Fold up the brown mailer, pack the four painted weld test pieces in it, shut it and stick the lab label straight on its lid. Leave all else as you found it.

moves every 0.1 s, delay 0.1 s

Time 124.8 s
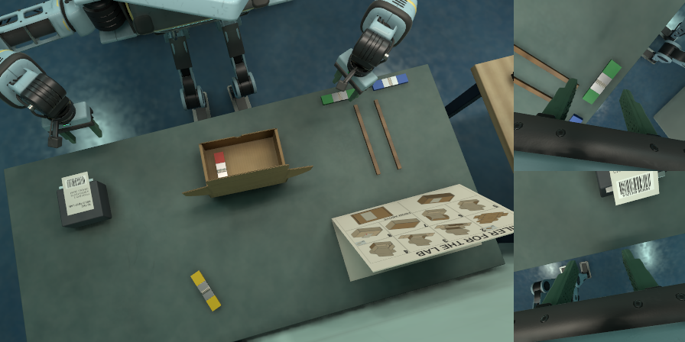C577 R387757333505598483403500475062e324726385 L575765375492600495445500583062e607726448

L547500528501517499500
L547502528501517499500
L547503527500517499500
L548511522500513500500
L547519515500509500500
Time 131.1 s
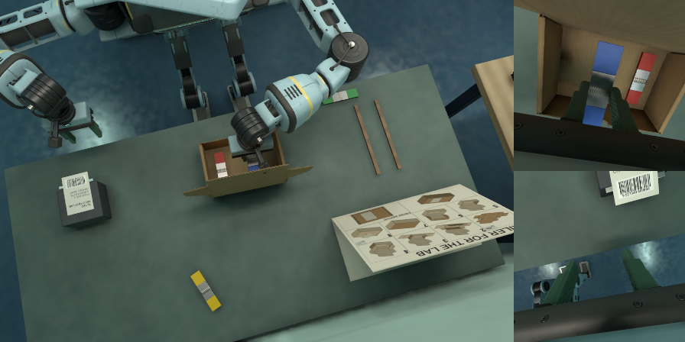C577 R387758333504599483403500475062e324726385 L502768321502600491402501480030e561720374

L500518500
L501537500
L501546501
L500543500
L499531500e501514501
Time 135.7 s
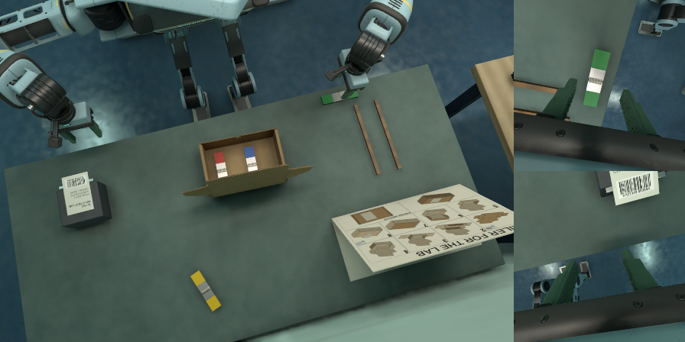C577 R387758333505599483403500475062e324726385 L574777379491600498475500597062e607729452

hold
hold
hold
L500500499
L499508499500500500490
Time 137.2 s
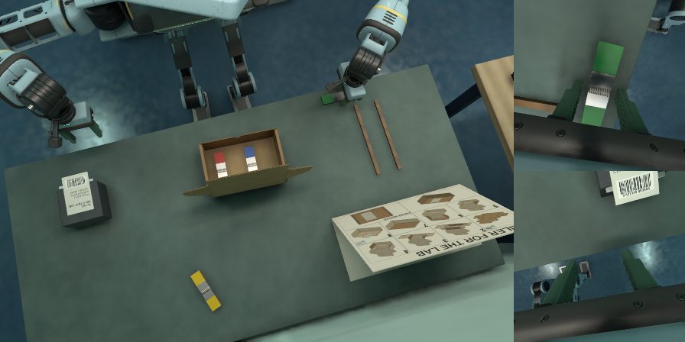C577 R387758333505599483403500475062e324726385 L574794379492600498476500597047e607732451

L500499500500500500460
L500500500500500500461
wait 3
L500498500
L498481500
L495461500500499500500
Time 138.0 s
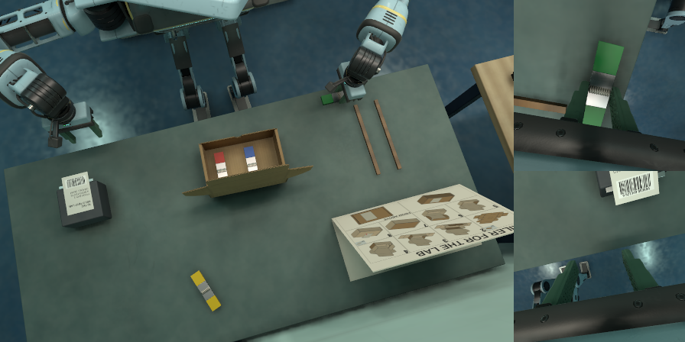C577 R387758333504599483403500475062e324726385 L574793379492600498476499597030e607731451

L489456499500496500500
L483462499500491500500
L480470499500487500500e501492489
L480475498500484500500e501492489
L479478496500482500500e500493484
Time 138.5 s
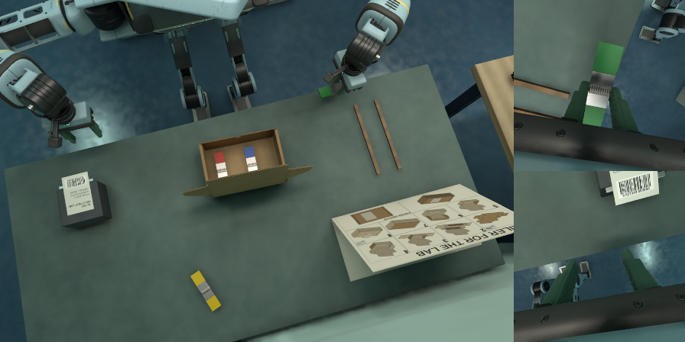C577 R387758333504599483403500475062e324726385 L567774379492600497461500592030e607727447

L478481494500481501500
L478485489500482501500
L478490485500482500500
L479495480500482500500
L480498477500482501500
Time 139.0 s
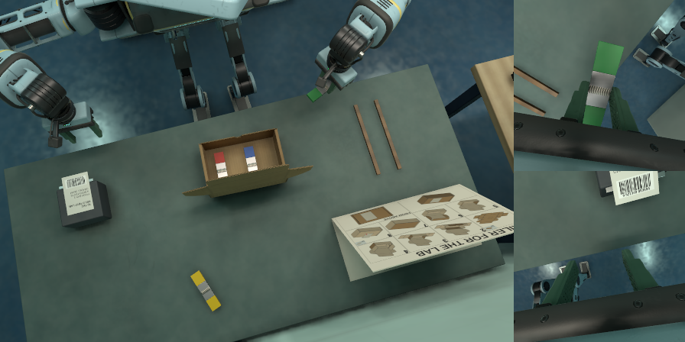C577 R387758333504599483403500475062e324726385 L555766373494600494433500574030e606725433

L481500477500482501500
L481500477500482500500
L481500477500482500500e491495470
L481501477500482500500
L482501477500482500500
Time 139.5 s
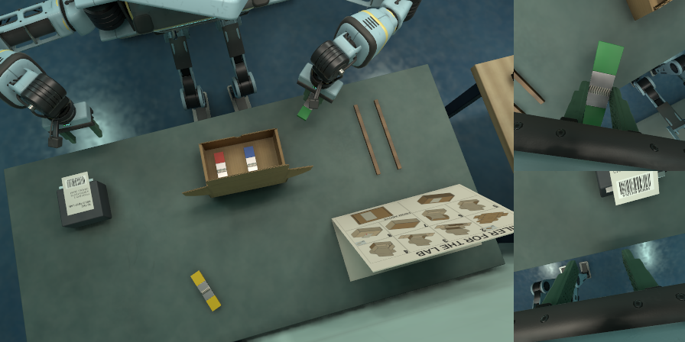C577 R387757333504598483403500475062e324725385 L545766360496600493412500547030e601724416

L481501477500482501500
L481500477500482501500
L481500477500482500500
L482500477500482500500
L482500477499482500500
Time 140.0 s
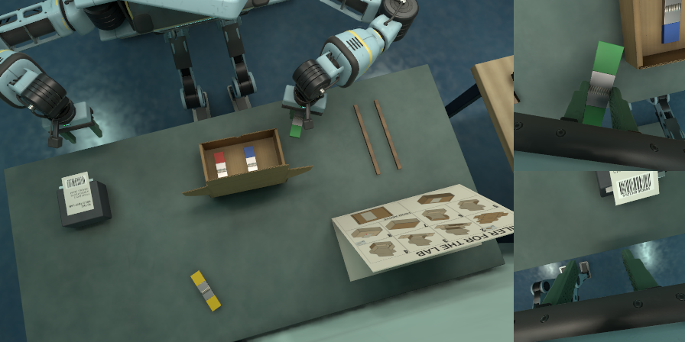C577 R387758333504599483403500475062e324725385 L534767348499600492401500515030e592724400

L482501477499482500500e482496476
L481501477500483500500e480494476
L479500475500485500500
L476500472500488500500
L473502467500493500500
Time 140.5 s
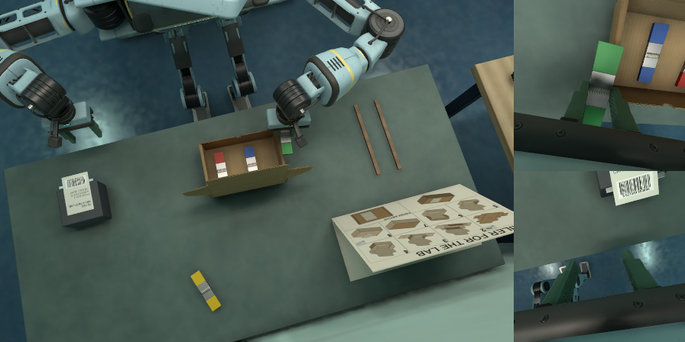C577 R387757333504599483403500475062e324725385 L524768335502600492401500484030e580722387

L470501464
L479500476
L492500491
hold
hold
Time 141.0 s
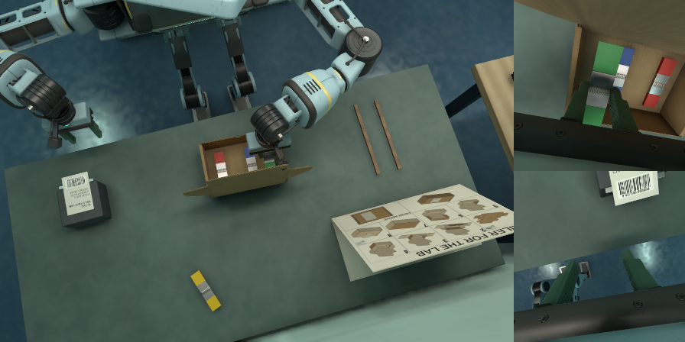C577 R387758333505599483403500475062e324725385 L514768323502600492402501480030e570722379

L500520500
L500540500500499500500
L500548501
L500540500
L499530501e500513501
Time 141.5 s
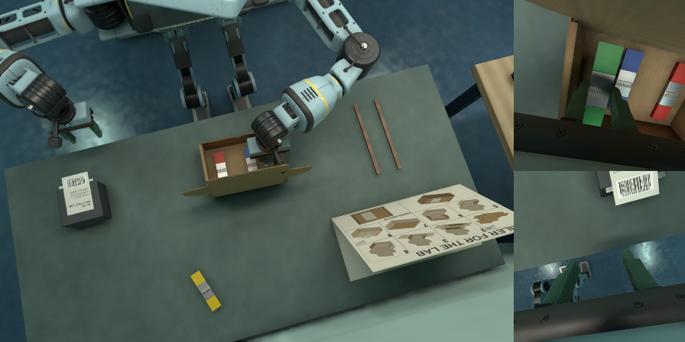C577 R387758333504599483403500475062e324725385 L514785323502600492402500479030e570732379

L500519500e500508501
L500511500e501503501
L500506500e500503500
L500501500e500501500
L500501501500500500510
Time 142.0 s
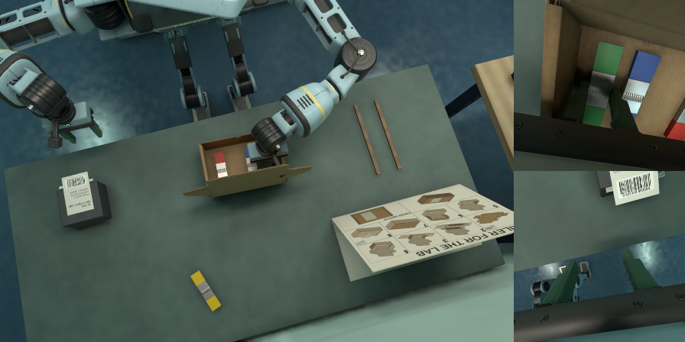C577 R387758333504599483403500475062e324725385 L514793323502600491402500479030e570735379

L500501501500500500507
hold
L500500500
hold
hold
L500496500
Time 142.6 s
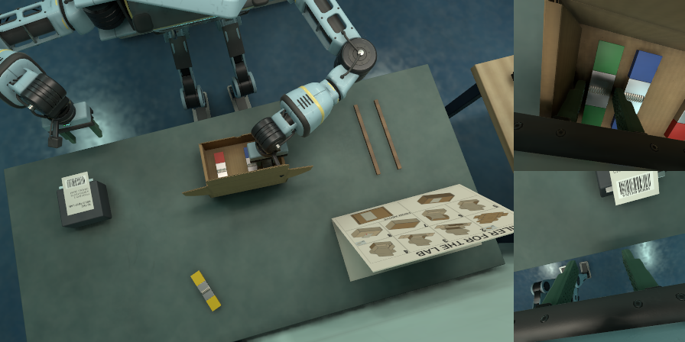C577 R387758333505599483403500475062e324725385 L514793323502600491402500479038e570735379

L500478500
L500460500
L500450500
L502451501e500472500
L507455507
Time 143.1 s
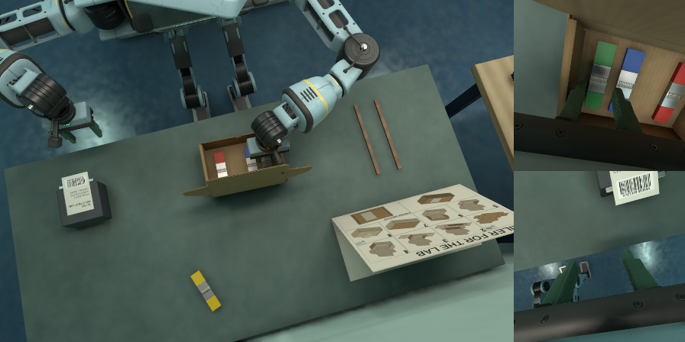C577 R387758333505599483403500475062e324725385 L514776323502600491402500479037e571725379

L515462516499499500504
L524475527498499500500
L530486533497499499507
L532492536498499499500
L532494537498499499507
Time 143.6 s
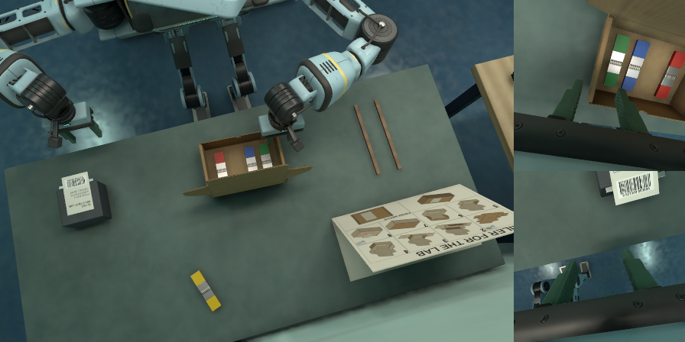C577 R387758333505599483403500475062e324725385 L525761335503599487403500478048e585720391

L533494537498498499500e531498540
L534493537499498499507e529496543
L533493537499499499500
L530494534498499500500
L519496522499499500500
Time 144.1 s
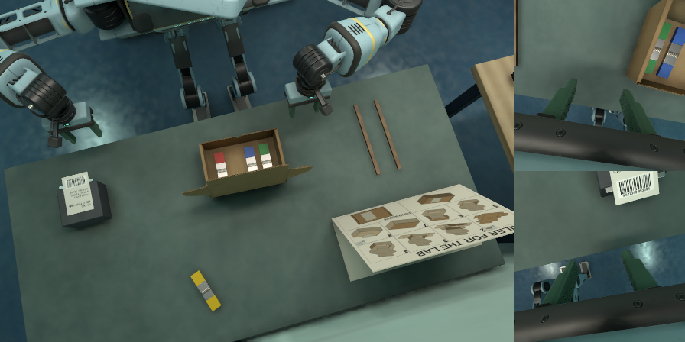C577 R387757333505598483403500475062e324725385 L541758353504599484403500475062e597719409

hold
hold
hold
hold
hold
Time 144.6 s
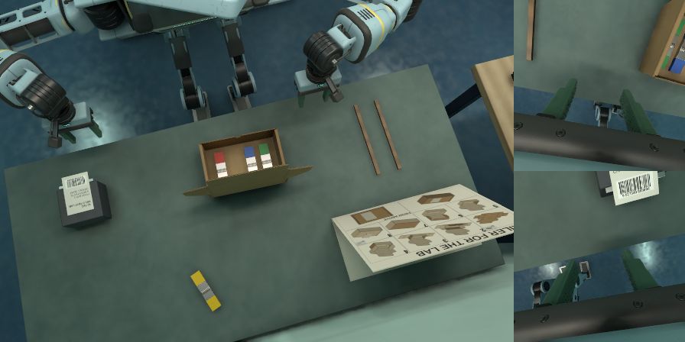C577 R387758333505599483403500475062e324725385 L546757359504598483403500475062e601720417

B500500504
B501499515
B503499531
B505498547
B506497558
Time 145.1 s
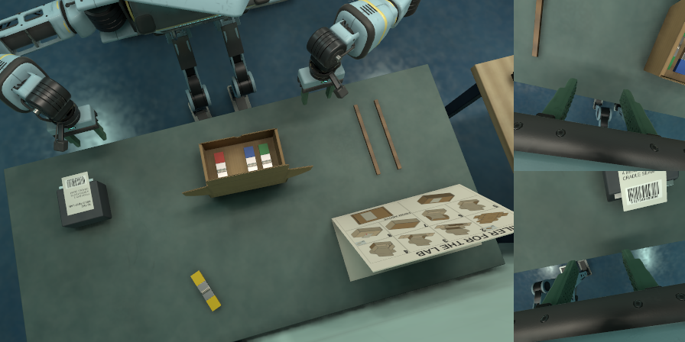C577 R392757329505598483404500471062e327725379 L550757362505598483405500470062e602720422

B506497566
L500500500 B507497570
B507497570
B506497564
B505497555
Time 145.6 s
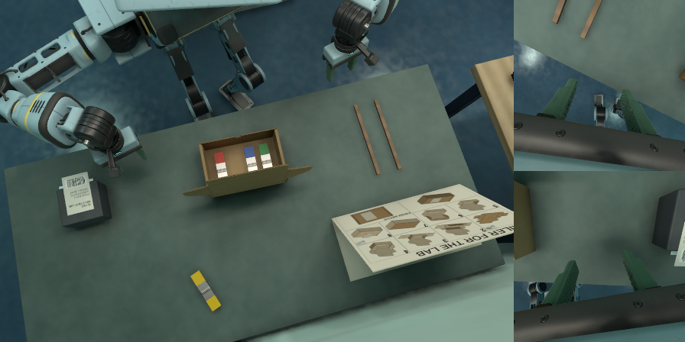C577 R426758312509599486416500446062e353725340 L570757385509598485416500446062e603720460

B504498543
B503499528
B501500512
hold
hold
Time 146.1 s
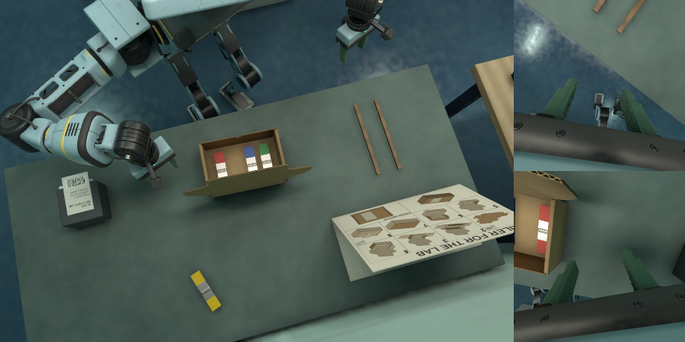C577 R442758308511599487422500437062e363725329 L576757397511598486422500437062e602720472

hold
hold
hold
hold
R503503478499501499500
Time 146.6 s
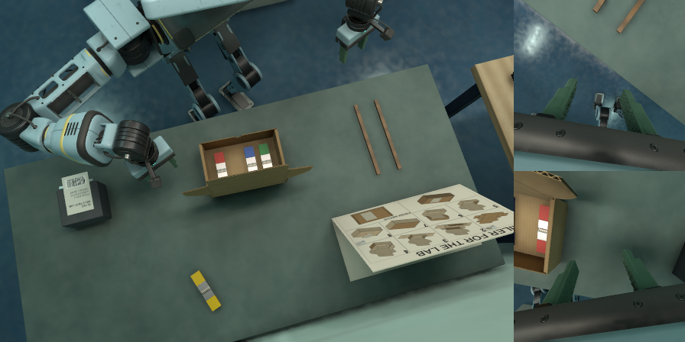C577 R441758308511599487422500437062e363725330 L576757397511598487422500437062e602720472

R506506455498501498500
R508508445498501498500
R507508446498501499500
R507507446497501498500
R508507445497502498500
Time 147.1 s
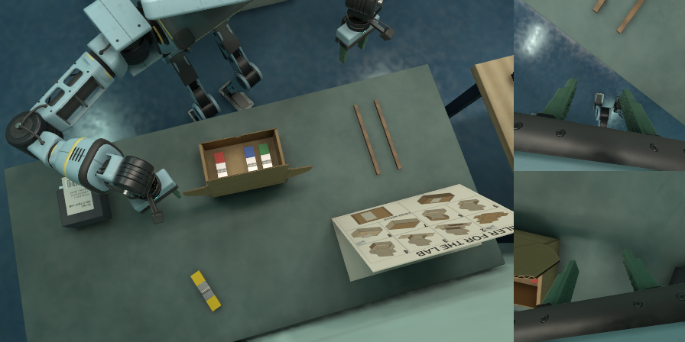C577 R444761284513598484421501439062e368726325 L576757397511598487422500437062e602720472

R508507445497502498500
R508508445496501498500e522502486
R507507446496501498500
R507506445497502498500
R508508446497502498500
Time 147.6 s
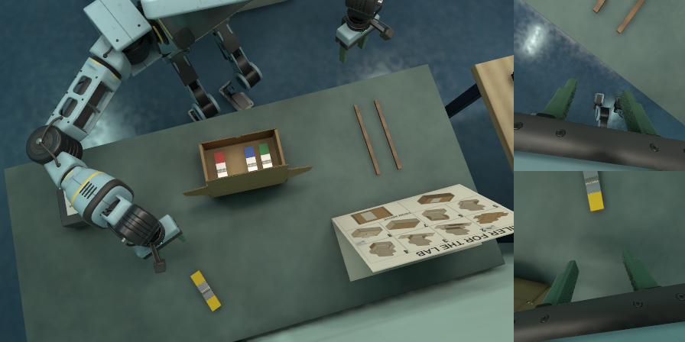C577 R448765252516596479419501441062e384729315 L576757397511598486422500437062e602720472

R510509447496501498500
R516513452496501498500
R525518460497502498500
R535525477497502498500
R538527493496501499500e525509496
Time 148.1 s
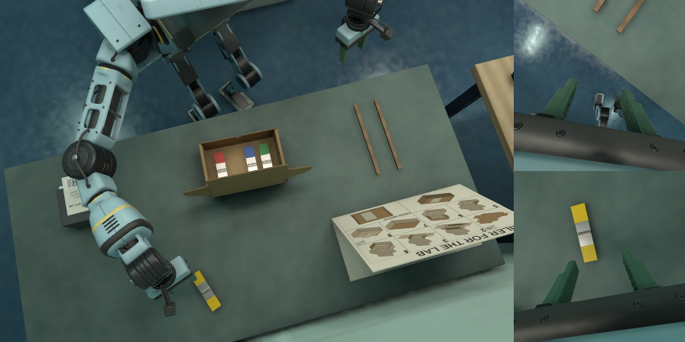C577 R457772231519595475418501443062e401731308 L576757397511598487422500437062e602720472

R526519500e512505499
hold
R501500500
R500500500500500499500
hold
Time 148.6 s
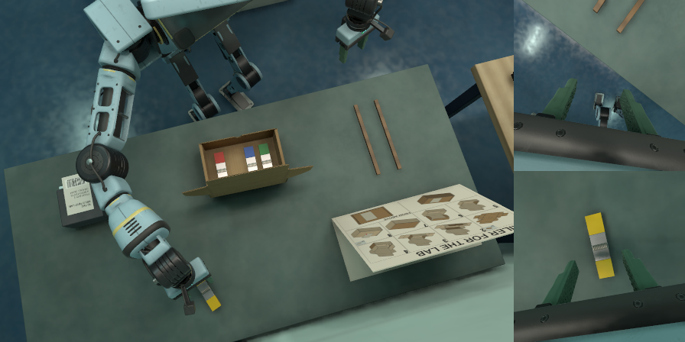C577 R465779230519594472417500444062e408733307 L576757397511598487422500437062e602720472

R501503499500500500490
R505518493500499500500
R509534488500498500487
R508535490500498500500
R503525496
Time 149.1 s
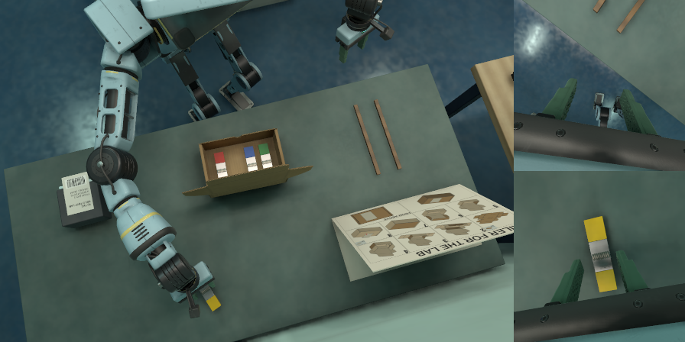C577 R468788227520594473419500442047e413736307 L576757397511598487422500437062e602720472

R500514500
R499507500
R500503500
hold
hold
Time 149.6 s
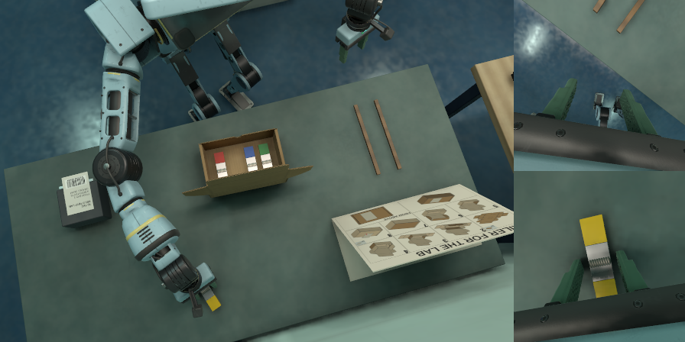C577 R468794227520594472419500442047e416740307 L576757397511598487422500437062e602720472

hold
R500500500500500500460
R500500500500500500460
R500500500500500500460
R500500500500500500469
hold
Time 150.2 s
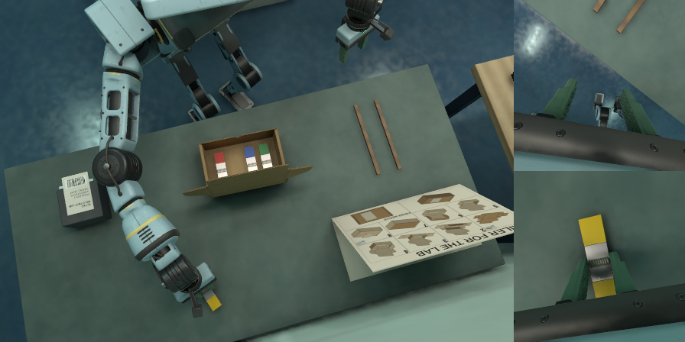C577 R468794227520594472419500442030e415740307 L576757397511598487422500437062e602720472

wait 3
R498489500
R495469500
R488454500
R476452500
R468460504500499500500e470482503
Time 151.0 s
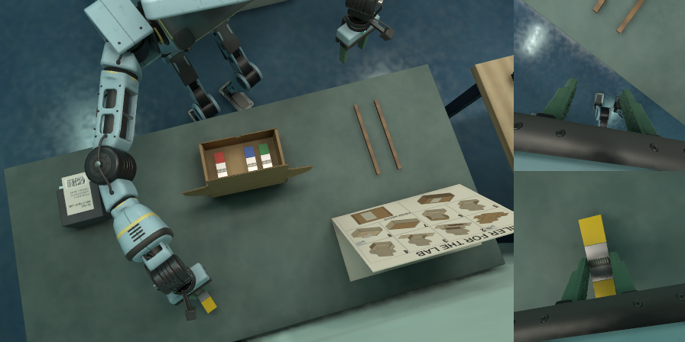C577 R464781227520594472419500442030e413736307 L576757397511598487422500437062e602720472

R466466512
R472474525500499500500
R482482539500499500500
R489489549500498500500
R492492552
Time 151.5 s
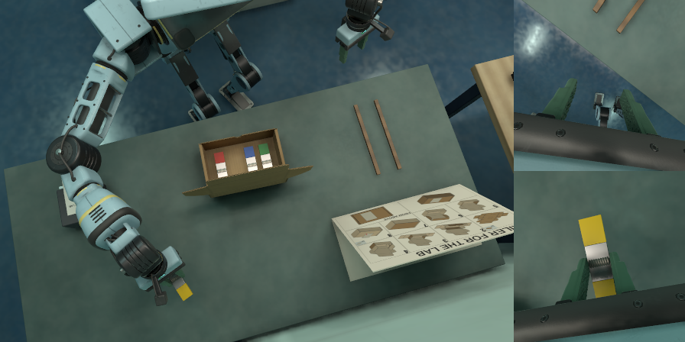C577 R450766242520594472420499440030e387730313 L576757397511598487422500437062e602720472

R493493552501499500500
R493493552501499500500
R493493552501498500500
R493493552
R494493552
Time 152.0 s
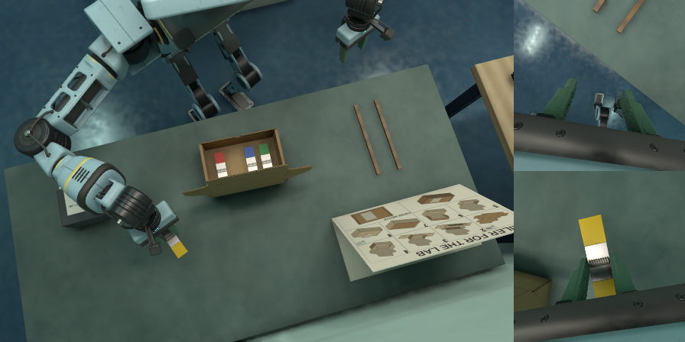C577 R446763270521594473421500438030e369728324 L576757397511598487422500437062e602720472

R494492551500499500500
R494493551
R493493552501499500500
R493493552
R493493551
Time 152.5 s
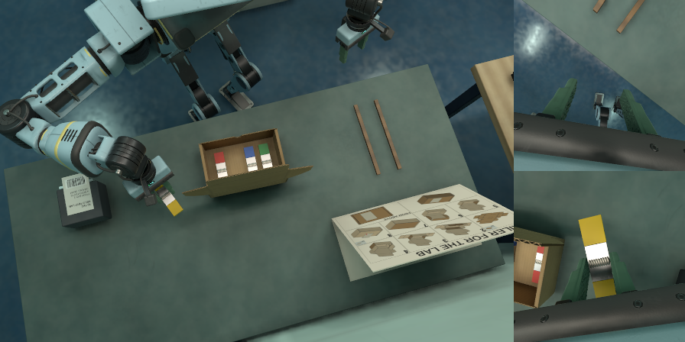C577 R442759298521594473422500437030e358725334 L576757397511598487422500437062e602720472

R495494540
R498497519
hold
R501500500
hold
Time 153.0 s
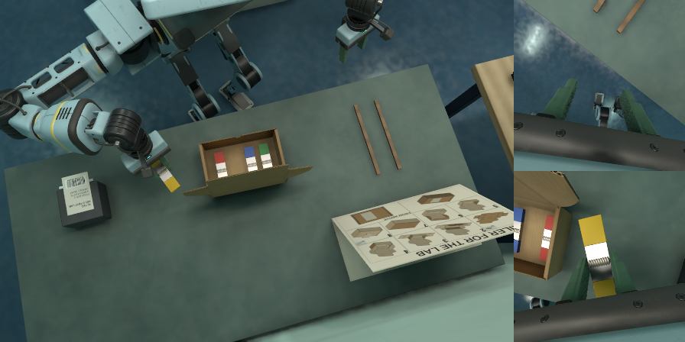C577 R441758308521594474422500437030e355723337 L576757397511598487422500437062e602720472

B500500496
B499500486
B497501471
B496501456
B495501444
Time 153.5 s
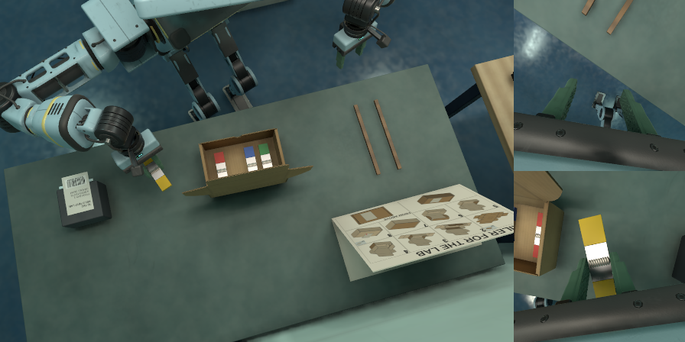C577 R430758311519594472418500443030e347723346 L571757389510598486418500443062e603720462

B495502435
B494502430
B494502428
B494502430
B495502435
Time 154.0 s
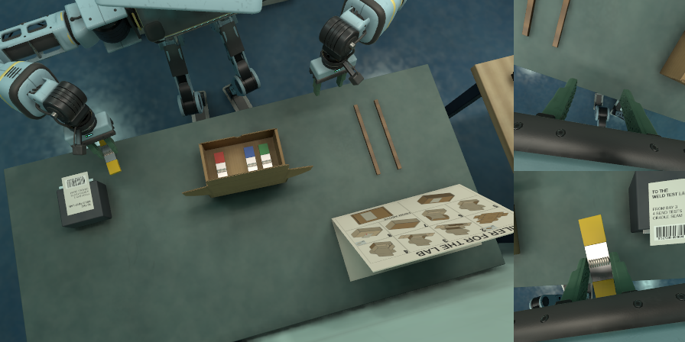C577 R399758323513594468407500464030e329723374 L555757367506599484407500464062e603720434

B495501444
B496501456
R500499500 B497501470
B499501485
hold
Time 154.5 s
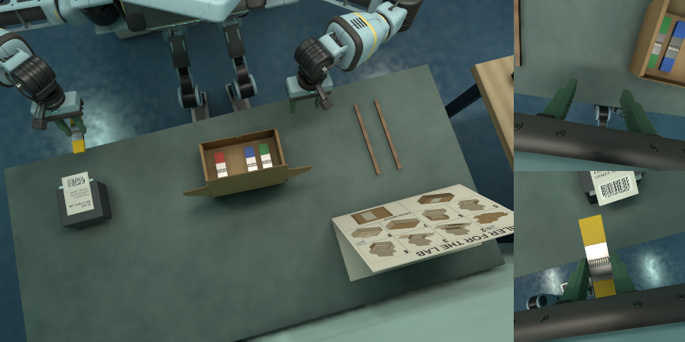C577 R379758337507594467402500480030e317723402 L539757354504599483402500480062e597720409

hold
hold
hold
hold
hold
R522501496
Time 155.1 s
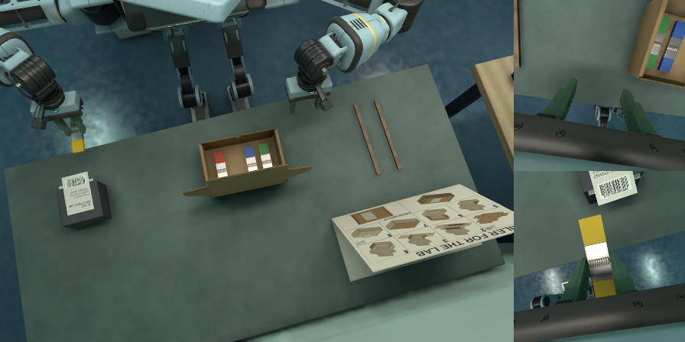C577 R379758337507594467402500480030e317723402 L540757354503598483402500480062e597720408

R543502493
R553503491
R553502491
R552502491e535510441
R552502491e541506445
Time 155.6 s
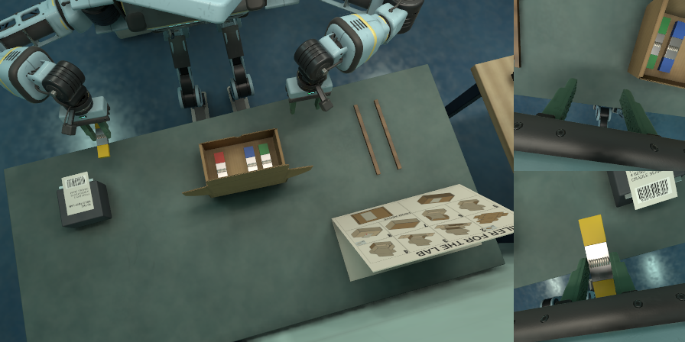C577 R399759333507594467402500480030e326729377 L540757353504599483402500480062e597720408

R552502491e545505450
R552503492e546505456
R552503492e548504461
R552502492e549497466
R552502492e546489472
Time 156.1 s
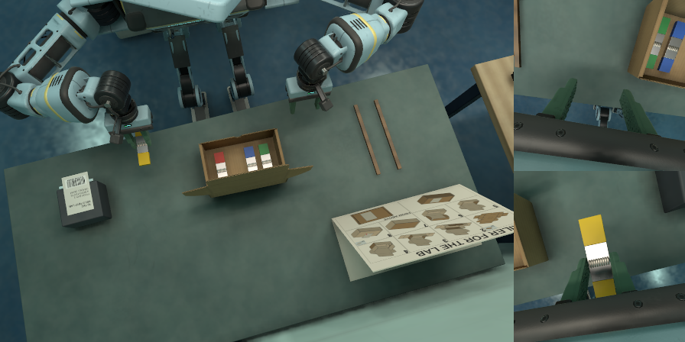C577 R430761328507594467402500480030e355731348 L540757353504598483402500480062e597720408

R552502491e549492476
R551502491e550496480
R551503492
R551501492
R552502492
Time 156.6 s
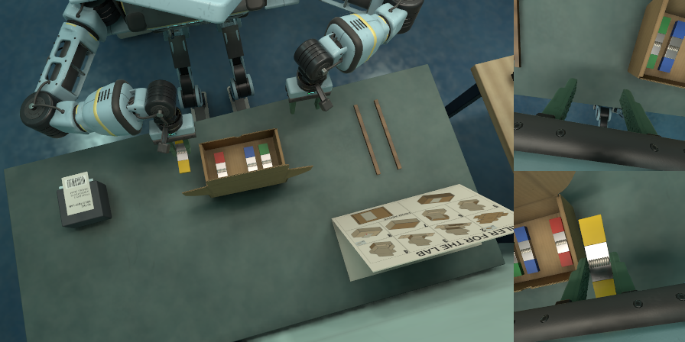C577 R458763323507594467402500480030e382729337 L540757353504599483402500480062e597720408

R552503492
R552506492499499500500
R550511495e548500501
R545519498e540504503
R528533500e523514503
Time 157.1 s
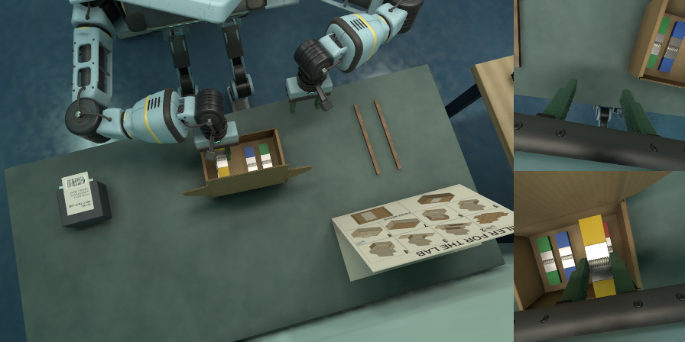C577 R483766319506594466402499480030e403729335 L540757353504598483402500480062e597720408

R508544500e505524502
R499546499e496526502
R498542499e496523502
R499531500e498516502
R499520500e499509501
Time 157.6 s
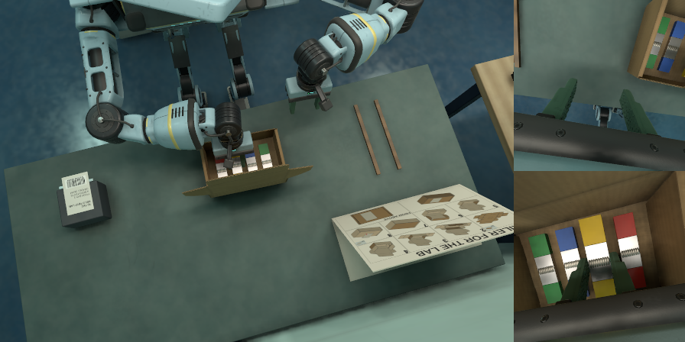C577 R490789319507594466402500479030e409741337 L540757353503598483402500480062e597720408

R499510500
R499505500
R500501500
R500501500500500500510
R500501500500500500507
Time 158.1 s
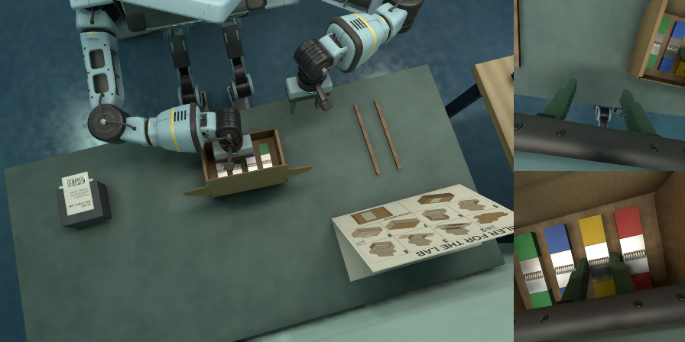C577 R490793319507594466402500479030e408742337 L540757354503598483402500480062e597720408

hold
hold
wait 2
R500495500
R500476500
R500456501500499500500
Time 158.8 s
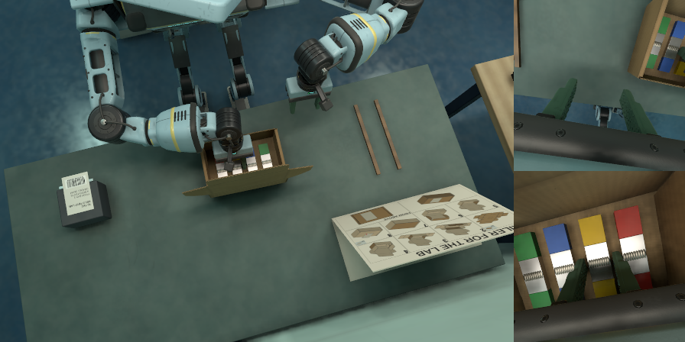C577 R490792319507594466402500479037e408741337 L540757354503598483402500480062e597720408

R501451501500493500500
R501456500500486499500
R495461499499482498500e483479497
R486466498499481498500e474483497
R475477497499481498500e463491499
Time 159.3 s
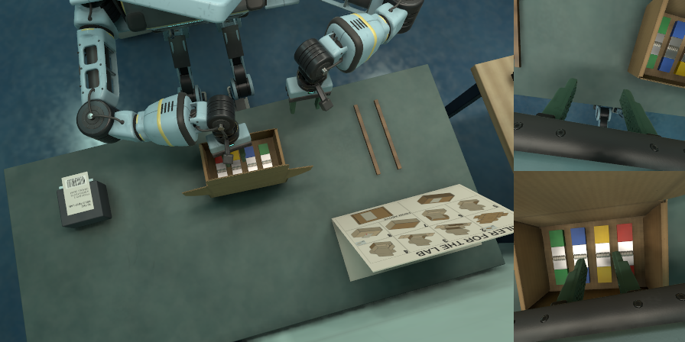C577 R489770319514593467407501463037e405731335 L540757354503598483402500480062e597720408

R467488496499481498500e454500501
R463493496499481497500e450503504
R461497496499481498503e450506507
R462496496499481498500e452504510
R462496496499481498500
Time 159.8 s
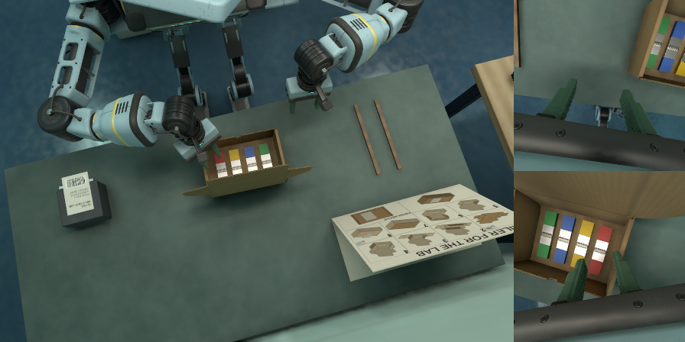C577 R470762317530592473429503430040e376731338 L540757354503598483402500480062e597720408

R462496496499481498500
R462496497499481498500
R462495496499481498500
R464492493499480498500
R476485486499480498500
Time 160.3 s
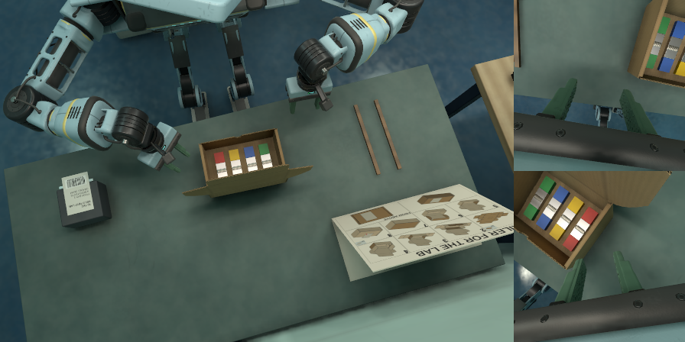C577 R452760315540590483454504411040e358733346 L540757354503598483402500480062e597720408

R491478479499481498500
R503473475499481498500
R510472474498481498500e525486486
R512472475498481498500
R512473475498481498500
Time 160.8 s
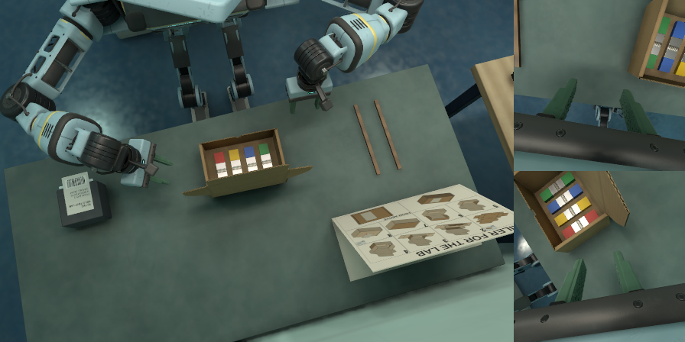C577 R448747303548588498492502400040e364728343 L540757353504598483402500480062e597720408

R512472474498480498500
R511475477498482498500
R507484486499489499500
hold
hold
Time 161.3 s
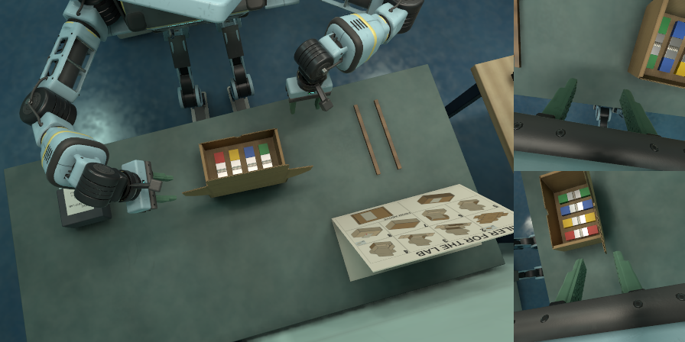C577 R452736293549586511521501402040e378722338 L540757353504598483402500480062e597720408

hold
L502494493498508501496
L505489487497516502492
L506487484496518503500
L506487484496518503496
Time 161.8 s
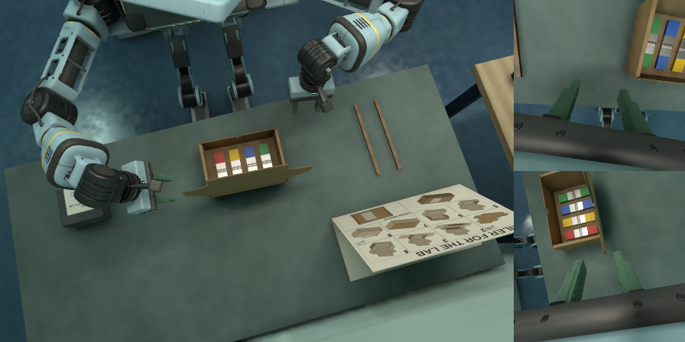C577 R452735293549587510521500402040e378721338 L541754350499598480400498495054e598720410

L505486484496519502500
L505486485496519502496
L505487485495518502500
L505488484495518503496
L504487483496519503500
